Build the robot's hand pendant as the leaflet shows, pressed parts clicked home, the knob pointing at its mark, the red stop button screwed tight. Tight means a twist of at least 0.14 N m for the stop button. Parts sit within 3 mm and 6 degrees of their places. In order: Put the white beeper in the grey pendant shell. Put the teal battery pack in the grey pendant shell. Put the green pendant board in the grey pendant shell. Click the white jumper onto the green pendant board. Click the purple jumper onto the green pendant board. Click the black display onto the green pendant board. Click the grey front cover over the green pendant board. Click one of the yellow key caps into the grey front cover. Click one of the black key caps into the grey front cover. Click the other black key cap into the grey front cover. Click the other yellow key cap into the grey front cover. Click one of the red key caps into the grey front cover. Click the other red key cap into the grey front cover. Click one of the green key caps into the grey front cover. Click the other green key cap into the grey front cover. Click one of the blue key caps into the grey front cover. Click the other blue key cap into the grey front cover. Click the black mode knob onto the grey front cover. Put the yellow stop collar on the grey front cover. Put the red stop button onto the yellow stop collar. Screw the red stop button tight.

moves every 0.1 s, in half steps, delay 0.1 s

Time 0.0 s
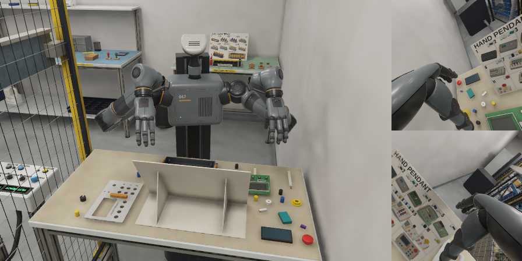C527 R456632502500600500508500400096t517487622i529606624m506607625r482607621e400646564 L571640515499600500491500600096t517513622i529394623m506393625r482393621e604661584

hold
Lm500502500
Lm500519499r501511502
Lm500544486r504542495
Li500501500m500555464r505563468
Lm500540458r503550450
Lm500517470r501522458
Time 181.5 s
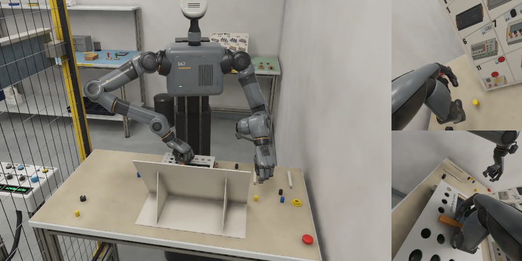C527 R484701561506600499593494464002t517532608i525556609m506545563r486542557e380625599 L563688508499600500483500599016t517477607i526431609m506456575r487460567e583662616

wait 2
R500500500
R500504500
R501506498
R501506498
R500506500
R499506502
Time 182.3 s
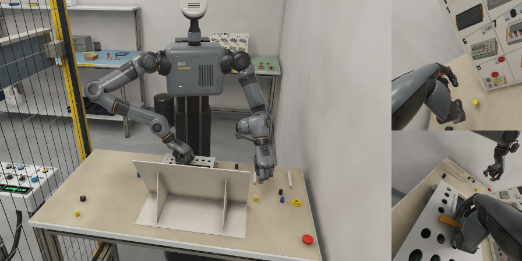C527 R484702561506600499593494464002t517532608i525556609m506545563r486542557e380626599 L563688508499600500483500599016t517477607i526431609m506456575r487460567e583662616

R499506502
R501506503
R501504503
R500502500
hold
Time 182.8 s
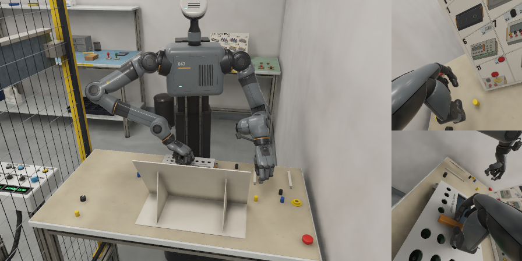C527 R484704561506600499593494464002t517532608i525556609m506545563r486542557e380627599 L563688508499600500483500599016t517477607i526431609m506456575r487460567e583662616

R500500500
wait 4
R500500500
hold
R500502500
R500504500
R500504500
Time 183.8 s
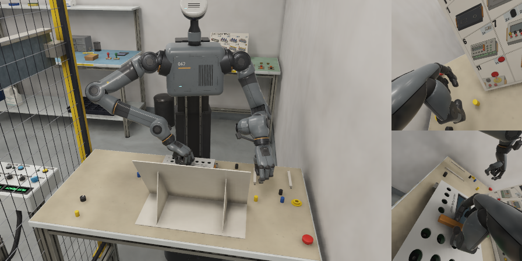C527 R484705561506600499593494464002t517532608i525556609m506545563r486542557e381628599 L563688508499600500483500599016t517477607i526431609m506456575r487460567e583662616

R500504500
R500504500
hold
R500502500
hold
hold
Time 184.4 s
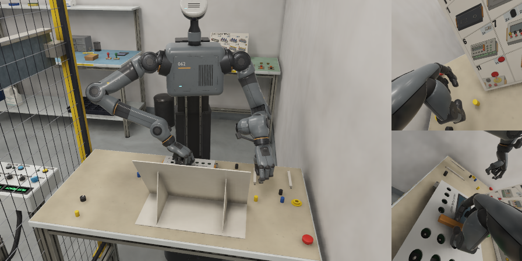C527 R484706561506600499593494464002t517532608i525556609m506545563r486542557e381629599 L563688508499600500483500599016t517477607i526431609m506456575r487460567e583662616

R500506500
R500510500
R500510500
R500512500
R500514500
R500518500
R500520500
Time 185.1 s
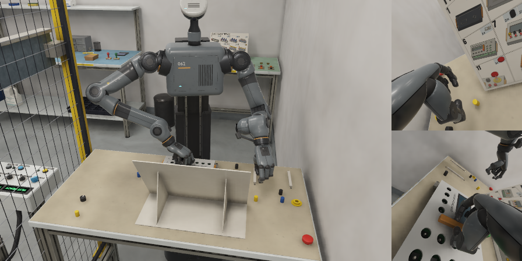C527 R484706561506600499593494464002t517532607i525556608m506545563r486542557e381629599 L563688508499600500483500599016t517477607i526431609m506456575r487460567e583662616

Rt503519491i499484490
R497520501
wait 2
R497514501
R497510501
R499506502
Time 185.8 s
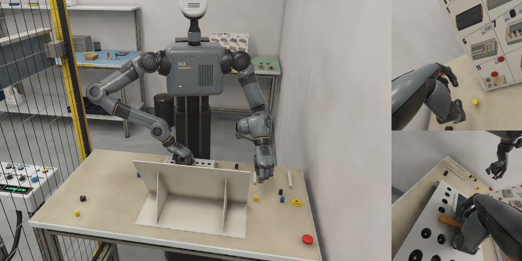C527 R484707561506600499593494464003t517531606i525556608m506545563r486542557e381629599 L563688508499600500483500599016t517477607i526431609m506456575r487460567e583662616

R499504502
R500502500
R500500500
R500496500
hold
R502496501
hold
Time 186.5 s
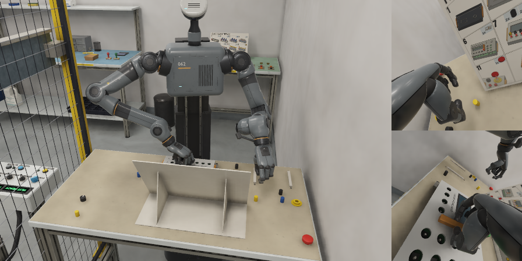C527 R484706561506600499593494464002t517532607i525556609m506545563r486542557e381629599 L563688508499600500483500599016t517477607i526431609m506456575r487460567e583662616

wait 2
R500500500t503514493i499487491
Rt501505498i500495497
R500498500t500499500i500501500
Rt500498500
Rt500498500i500502500
Rt500498500i500502500
Rt500495500i501507500m500500502r500499502
Rt501496500m500499505r500499505
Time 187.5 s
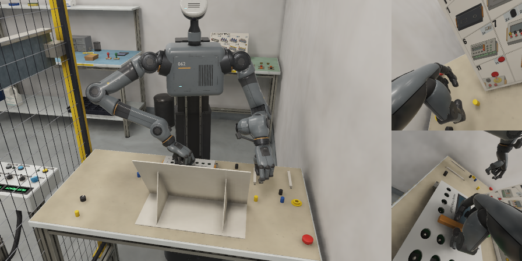C527 R484706561506600499593494464006t516529608i525558609m506545563r486542557e381629599 L563688508499600500483500599016t517477607i526431609m506456575r487460567e583662616

Rt501499500m500498507r500499505
Rt500502500m500499507r500499506
Rt500501500i500501499m500500506r500499505
R500498500t500501500
R500494500t500499500i500502500r500500502
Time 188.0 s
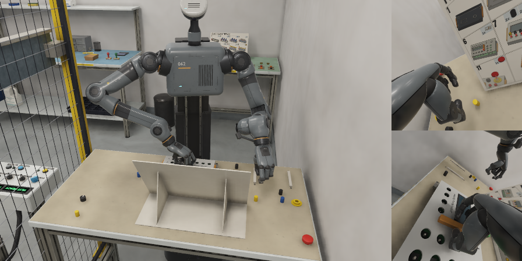C527 R484706561506600499593494464011t517527608i526565609m506543572r487540564e381629599 L563688508499600500483500599016t517477607i526431609m506456575r487460567e583662616

R500486500m500500501
R502480501t500498500i500502500
R502470501
R500464500
R500476500
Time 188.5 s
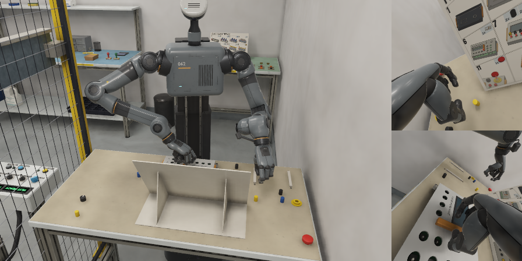C527 R484702561506600499593494464014t517525608i526567609m506543575r487540566e380626599 L563688508499600500483500599016t517477607i526431609m506456575r487460567e583662616

hold
hold
hold
Lt500501501i500499502
Lt500506508i501491510m500499511
Lt499519515i502478516m500485534
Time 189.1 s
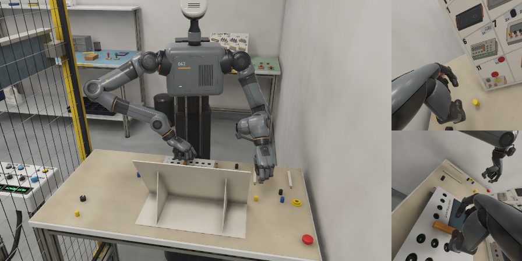C527 R484699561506600499593494464014t517525608i526567609m506543575r487540566e379625598 L563688508499600500483500599018t517477608i526430611m506456576r487460567e583662616

Lt500528513i502471511m500463545
Lt500528506i502478504m500443535
Lm500457514
Li501494499m500474501
Lt500503499m500488499
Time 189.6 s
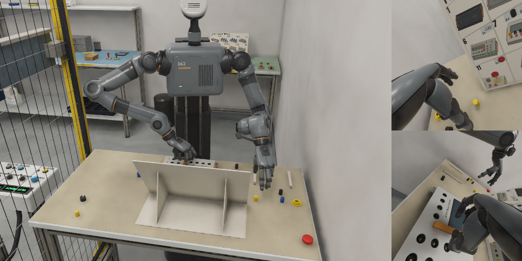C527 R484699561506600499593494464014t517525608i526567609m506543575r487540566e379625598 L563688508499600500483500599095t517511622i529397624m506402625r487460567e583662616

hold
hold
R489498495500504500500 L500504500t500497501i500502501m500503500
R474496491500510500500 L501508498500502500500t500491502i500503501m500503500
R453494484501518503500 L499516497500504500500t500489502i499508501m500508500
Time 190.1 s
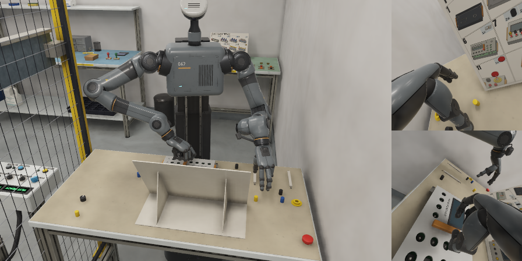C527 R483698560506600499592494462014t517525608i526567609m506543575r487540566e379624599 L564689508499600500483500599096t517511622i529397624m506395625r487460567e583662617

R435492478501526503500 L496522498500506500500t500490501i499512500m500512500
R428490475501530503500 L496528498500508500500t500489500i499510499m500512500
R426490474503532503500 L496528498500508500500t500490500i499509499m500512500
R426492470503532503500 L496528498500506500500t500490500i499511500m500512500
R425494467500532504500 L499530497500506500500t500488500i499513500m500512500
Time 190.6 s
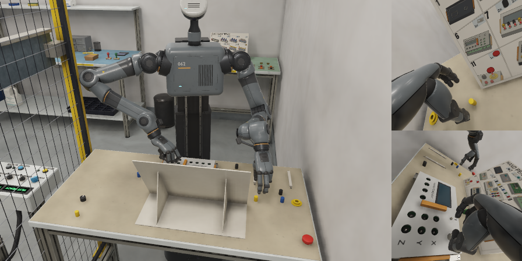C527 R465696554503600500580497440014t517525608i526567609m506543575r487540566e373615608 L563695507499600500489500599065t517494624i527412624m506411625r487460567e583663617

R424492464500532504500 L499530497t500490500i499512500m500512500
R424490464503532503500 L499528497t500491500i500505500m500505500
R424492460501530503500 L498524499t500498500i500504500m500505500
R423496457499530502500 L497522501t500498500m500504500
R420498454500530500500 L497516501t500498499m500502500
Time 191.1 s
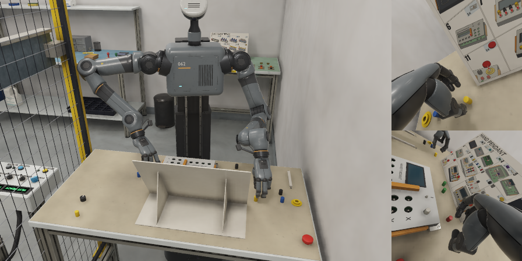C527 R444694544500600500559500419014t517525608i526567609m506543575r487540566e370604614 L562703506499600500491500600040t517482624i526426625m506425625r487460567e582663618

R417500450500530500500 L499510502t501487497i499506499m500506498r500500498
R420500449499528502500 Lt500498500i500501500m500501500r500499500
R420498449499528502500 L500502500i500499500r500500501
R421498450500530500500 Lm500498501r500500501
R420498449500530500500
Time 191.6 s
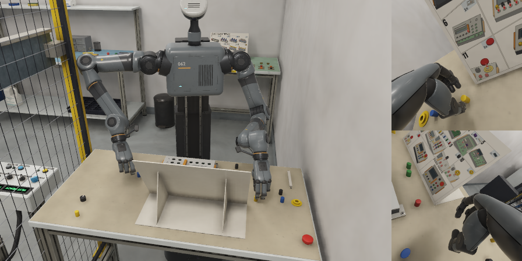C527 R423693530500600500534500406014t517525608i526567609m506543575r487540566e370599615 L562705507499600500491500600033t517478624i526428624m506428624r487460567e582663619

R424500445499528502500 Lt500501500
R426502439499528502500e504512482
R431506439499528502500 Le502500501
R431508437499526502500
R435510434500522500500
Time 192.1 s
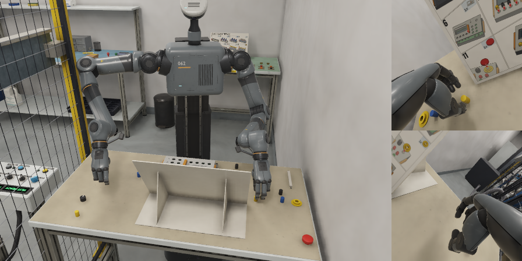C527 R403694514501600500508500400014t517525608i526567609m506543575r487540566e371601611 L562705507499600500491500600035t517479624i526427624m506427625r487460567e582663619

R436504426500520500500
R441508426499520502500
R445512426499520502500
R449512432499518502500
R457508444499516502500
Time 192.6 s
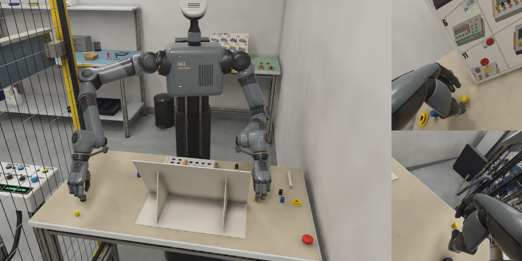C527 R387697494501600501489501401014t517525608i526567609m506543575r487540566e374612601 L562705507499600500491500600035t517479624i526427624m506427625r487460567e582663618

R470506463499512502500
R483504479497506501500
R492500492
R496498498
hold
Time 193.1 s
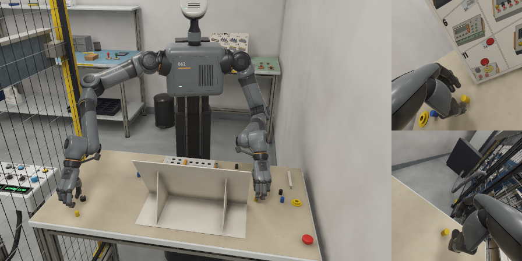C527 R381698487501600500482500402014t517525608i526567609m506543575r487540566e378617594 L562705507499600500491500600035t517479624i526427624m506427625r487460567e582663619

hold
L496502505
L492506508
L494510504
L499514502t500497500i500502500m500503500
L500516500i500501500m500501500
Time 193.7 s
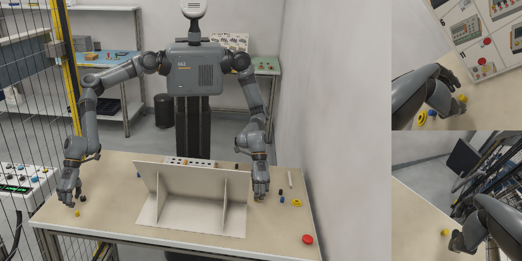C527 R381698487500600500482500402014t517525608i526567609m506543575r487540566e378617594 L561706507499600500491500600035t517479624i526427624m506427625r487460567e581664619

L500516500t501492499i500503500m500503499r500500498
L502512501t500499500i500499500m500501500r500500499
L502510501t500495499i500502500m500503500
Lt499502500i500501500m500500501r500500501
hold
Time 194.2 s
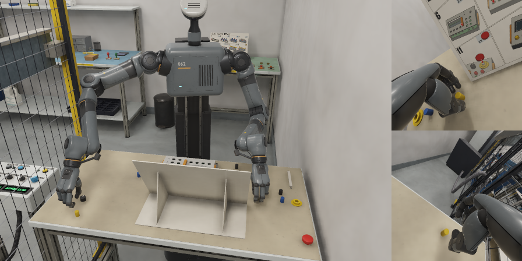C527 R381698487500600500482500402014t517525608i526567609m506543575r487540566e378617594 L561710507499600500491500600027t517474623i526429624m506431624r487460566e581664620

Lt500500501i500502500m500503500
L500500500t500497500i500504500m500506499
Lt500496500
Lt500496500i500504500m500505500
Lt500496500i500504500m500504500
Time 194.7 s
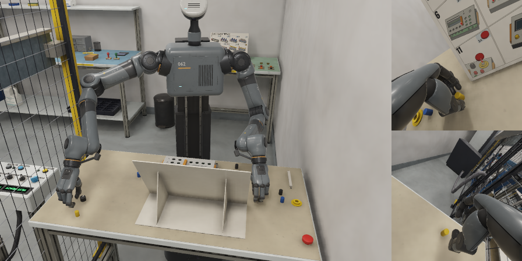C527 R381698487500600500482500402014t517525608i526567609m506543575r487540566e378617594 L561710507499600500491500600021t517472623i525433624m506436624r487460567e581664620

Lt500496500i500504500m500504500
Lt500496500i500504500m500505500
Lt500496500i500504500m500504500
Lt500501500i500504500m500502500
Li500505500m500499500
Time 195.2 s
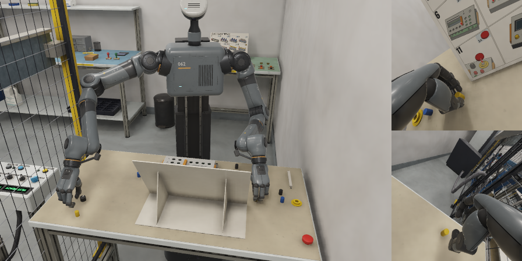C527 R381698487500600500482500402014t517525608i526567609m506543575r487540566e378617594 L561710507499600500491500600010t517467624i525439625m506441625r487460567e581664620

Lt500496499i500501500m500502499
Lt501488497i500502499m500505498r500500498
Lr500500497
Lt501489497i500504498r500500497
Lm500506498r500500497
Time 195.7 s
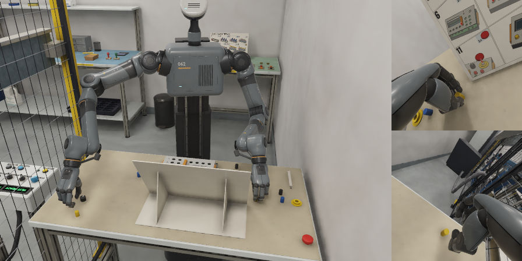C527 R381698487500600500482500402014t517525608i526567609m506543575r487540566e378617594 L561710507499600500491500600008t517466623i525440625m506442624r487460565e581664620

Lr500500497
Lr500500497
Lr500500497
hold
L500498500r500499497
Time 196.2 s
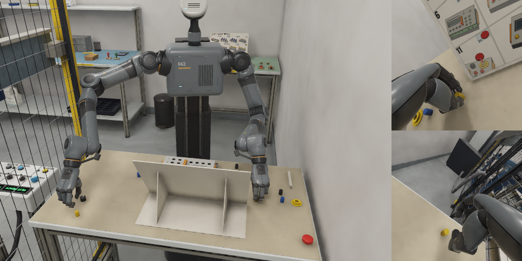C527 R381698487500600500482500402014t517525608i526567609m506543575r487540566e378617594 L561710507499600500491500600007t517466623i525441624m506442625r487460560e581664620

L499488502
L498474505
L491462516t501489497i500505499m500506497r500499499
L483456528500502500500
L473466543500506500500t501488496r500499499
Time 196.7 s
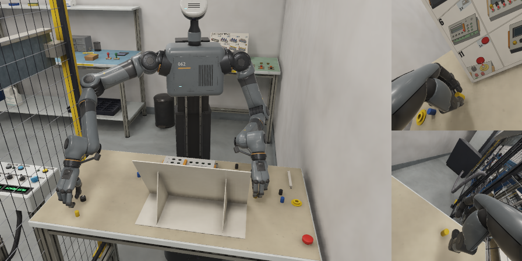C527 R381698487500600500482500402014t517525608i526567609m506543575r487540566e378617594 L560705509499600500491500600007t517466623i525441624m506442625r487458557e581664621

L460482557500508500500t501487496i500506498m500507497
L453494562500508500500t502485495i499507497m500508496
L448498564500510500500
L448498564500510500500
L447498566502510501500
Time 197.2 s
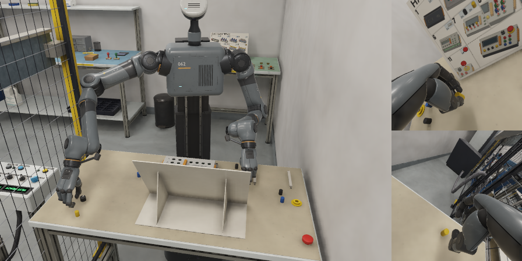C527 R381698487501600500482500402014t517525608i526567609m506543575r487540566e378617594 L549700523499600499498501600007t517465623i525441624m506443624r486457556e581666632

L446498568502508501500
L445496565500508500500t501487496i500505498m500507497e497500542
L447494562500510500500t501486495i500506498
R500500500 L449492563502510501500
L449492563502510501500
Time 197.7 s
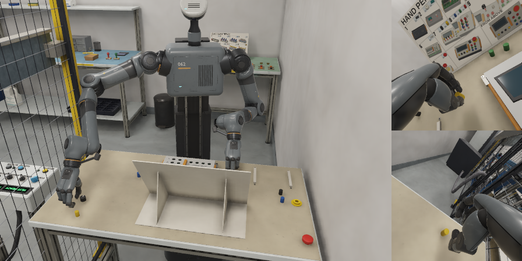C527 R381698487501600500482500402014t517525608i526567609m506543575r487540566e378617594 L534699541499600499507501600007t517465623i525441624m506443624r486457556e579666644

L449494563502510501500m500508496
L449496561500508500500
L450496559500508500500
L455506552502508501500
L462516542
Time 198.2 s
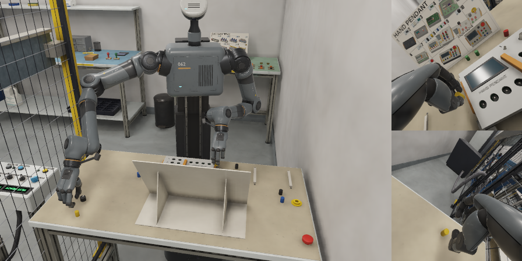C527 R381698487500600500482500402014t517525608i526567609m506543575r487540566e378617594 L520697558499600499515501599007t517465623i525441624m506443624r486457556e576665654

L475520528500502500500
L485516515
L492510508
hold
hold
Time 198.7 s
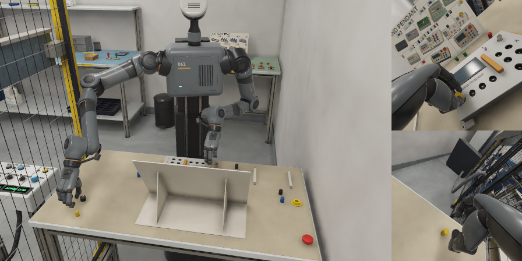C527 R381698487500600500482500402014t517525608i526567609m506543575r487540566e378617594 L514701565499600500517500598007t517465623i525441624m506443624r486457556e574664659

hold
L504500502
L505500502
L505500504
L503500503
L501502503
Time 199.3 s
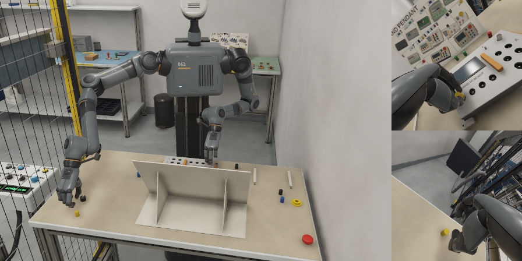C527 R381698487500600500482500402014t517525608i526567609m506543575r487540566e378617594 L514701565499600500517500598007t517465623i525441624m506443624r486457556e575664659

L499504502
L500506500
L500506500
L501506498
L501506498
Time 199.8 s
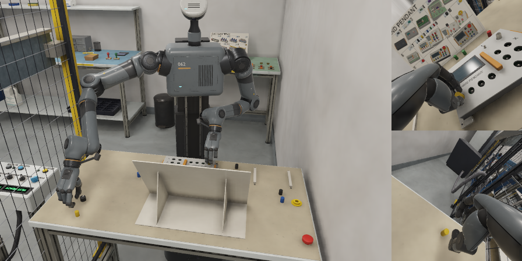C527 R381698487500600500482500402014t517525608i526567609m506543575r487540566e378617594 L514702566499600500517500598007t517465623i525441624m506443624r486457556e575663660

L500504500
hold
hold
Lt501483494i499509497m500510495r500500501
Lt502472488i499514495m500515492
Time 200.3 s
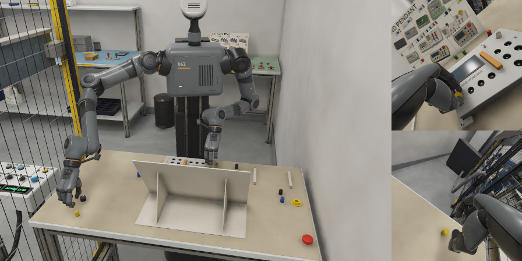C527 R381698487500600500482500402014t517525608i526567609m506543575r487540566e378617594 L514703565499600500517501598007t517465623i525441624m506443624r486457556e575663660

L502504501t503468485i499516494m500517491
hold
L501506503i499516493
Lm500518490r500500499
L502508501
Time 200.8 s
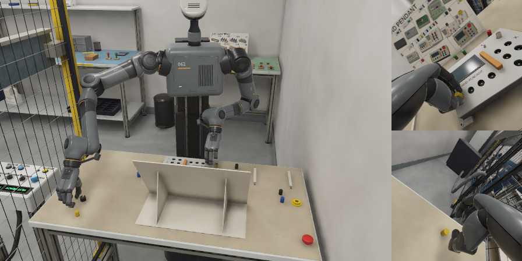C527 R381698487500600500482500402014t517525608i526567609m506543575r487540566e378617594 L514703565499600499517501598005t516464623i525442624m506443624r486457557e575663660

L502510501
hold
L501512503
hold
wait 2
L501508503
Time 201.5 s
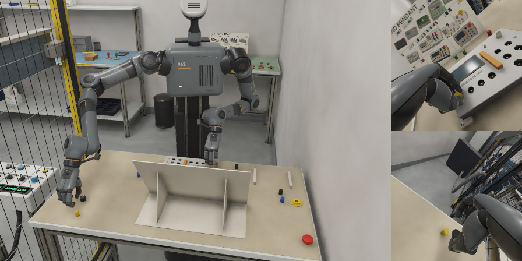C527 R381698487500600500482500402014t517525608i526567609m506543575r487540566e378617594 L515703565499600499517501598005t516464623i525442624m506443624r486457556e575663660

L501504503
L499500502
L498496499
hold
L500496500
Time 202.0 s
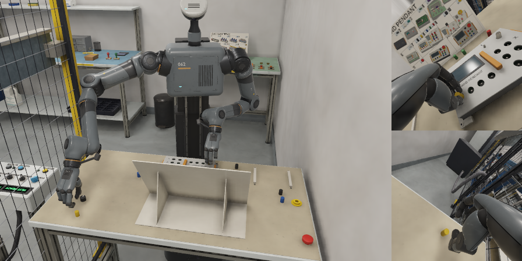C527 R381698487500600500482500402014t517525608i526567609m506543575r487540566e378617594 L514703565499600500517500598005t516464623i525442624m506443624r486457556e575663660

hold
Lt505468485i499515494
hold
hold
L497502501
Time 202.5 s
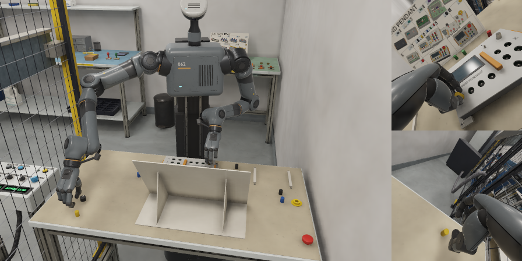C527 R381698487500600500482500402014t517525608i526567609m506543575r487540566e378617594 L514702566499600500517500598005t516464623i525442624m506442624r486457556e575663660

hold
L498502499
L498504499
L500506500
hold
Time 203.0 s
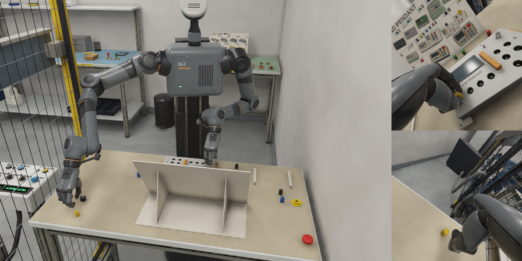C527 R381698487500600500482500402014t517525608i526567609m506543575r487540566e378617594 L514703565499600500517500598005t516464623i525442624m506442624r486457556e575664660

hold
hold
Lt504476490i499512496m500514493
Lt501492498i500504499m500505498
Lt500501500i500499500m500499500
hold
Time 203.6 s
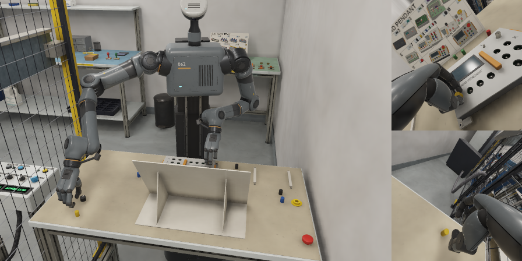C527 R381698487500600500482500402014t517525608i526567609m506543575r487540566e378617594 L514704566499600500517500598006t517464623i525441625m506442624r486457556e575664660

Lt500501500i500498500m500498500
Lt500502500i500498500m500498500
Lt500506500i501495500m500494500r500501502
Li501494500m500494500r500501505
Li500497500m500496500r500502506
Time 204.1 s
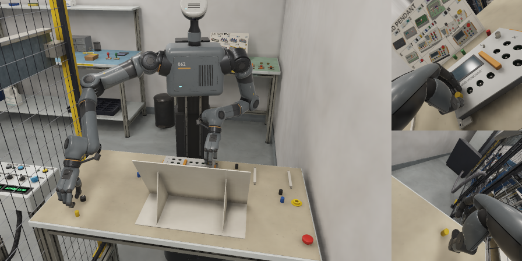C527 R381698487500600500482500402014t517525608i526567609m506543575r487540566e378617594 L514704566499600500517500598014t516468623i525437625m506438625r486458556e575664660

Lm500499500r500502506
Li500501500r500501505
L500498500r500500504
L501496498
hold
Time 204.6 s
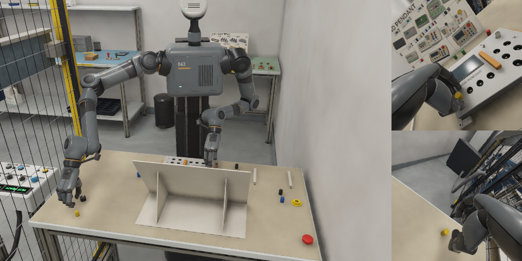C527 R381698487500600500482500402014t517525608i526567609m506543575r487540566e378617594 L514704566499600500517500598021t516472623i525434625m506434625r487460565e575664660

hold
hold
Lt500496500i500505500m500505500
hold
Lt500496500i500505500m500505500
Lt500496500i500505500m500505500
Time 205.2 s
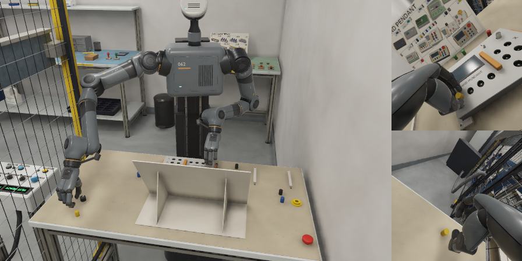C527 R381698487500600500482500402014t517525608i526567609m506543575r487540566e378617594 L514703565499600500517500598014t516469623i525439625m506439625r487460566e575664660

Lt500496500i500505500m500505500
Lt500501500i500501500m500506500
Lt501495499i500504499m500503499
Lt502483495i499508497m500506496r500500498
Lt503478492i499510496m500508495r500500497
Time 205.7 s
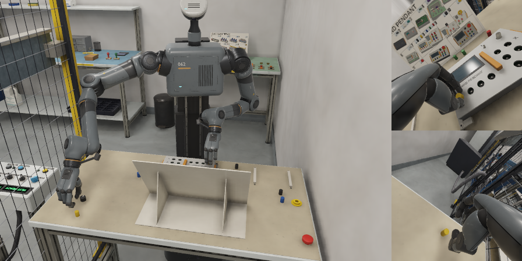C527 R381698487500600500482500402014t517525608i526567609m506543575r487540566e378617594 L514703565499600500517500598009t517468624i524442625m506443625r487460566e575664660

Li499510496
L502502501t502480493i499512496m500509496r500500497
L502504501r500500497
L502504501r500500497
L502506501t503478492i499513495m500511495r500500497
